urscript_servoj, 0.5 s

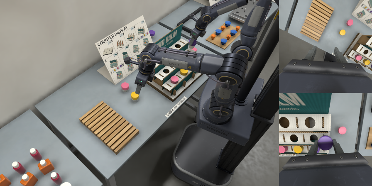R joints -11 1 -10 127 -33 45 31, 358 -259 205, 20 -5 -98, -19 -98 1, 48. L joints 12 4 8 95 -22 69 8, 435 333 328, 20 3 -98, 14 -99 0, 61. Torso joints 582. Base. Camera 97 983 1183, 29 -56 -78, -89 -46 0
servoj([-0.1844, 0.0105, -0.1719, 2.2144, -0.5679, 0.7837, 0.5446]) # right
rq_move(144) # right
servoj([0.2129, 0.0667, 0.1372, 1.6552, -0.3884, 1.2041, 0.1336]) # left
rq_move(113) # left
set_torso([0.582])
set_base([0.000, 0.000, 0.0000])

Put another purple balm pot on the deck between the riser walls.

servoj([-0.4182, 0.2616, -0.0087, 2.0967, -0.6115, 0.8425, 1.0209]) # right
rq_move(167) # right
servoj([0.2132, 0.0652, 0.1370, 1.6565, -0.3876, 1.2036, 0.1328]) # left
set_base([0.000, 0.000, 0.0003])
